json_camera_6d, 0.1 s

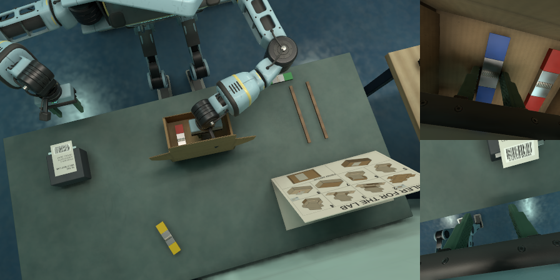R -473 -98 1062, 4 36 93, -97 24 -5, 62. L -16 -24 1199, 0 29 96, -98 19 -6, 37. Base. Camera 1986, 1 -21 -98
{"right": {"position": [-0.473, -0.098, 1.062], "rotation": [0.240, 0.901, -0.362, -0.970, 0.237, -0.055], "gripper": 0.062}, "left": {"position": [-0.016, -0.024, 1.199], "rotation": [0.203, 0.937, -0.284, -0.979, 0.193, -0.062], "gripper": 0.037}, "base": [0.000, 0.000, 0.000]}

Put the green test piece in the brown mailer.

{"right": {"position": [-0.473, -0.098, 1.063], "rotation": [0.240, 0.901, -0.362, -0.970, 0.236, -0.055], "gripper": 0.062}, "left": {"position": [-0.016, -0.024, 1.196], "rotation": [0.203, 0.937, -0.284, -0.979, 0.193, -0.062], "gripper": 0.045}, "base": [0.000, 0.000, 0.000]}
